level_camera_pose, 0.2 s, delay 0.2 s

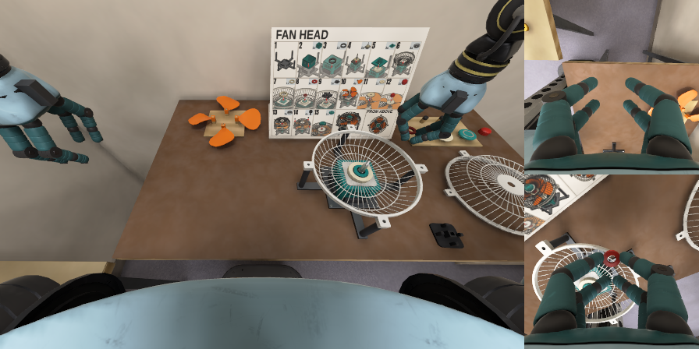R 347 290 300, 1 100 1, 87 -1 -50, 19, tips 18 -17 130, 19 18 131, -19 9 128, -19 -9 128. L -347 249 223, 0 100 0, 0 0 100, 36, tips 18 26 131, 19 -26 131, -19 -26 131, -19 26 131. Base. Head 0 57. Camera 445, 0 84 54, 100 0 0
R587573325501600501587499450019t500500500i500500500m500500500r500500500 L413562306500600500500500600036t500500500i500500500m500500500r500500500 B500500500 E500500

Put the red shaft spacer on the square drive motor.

R563572310499600499587500450004t500505498i500490497
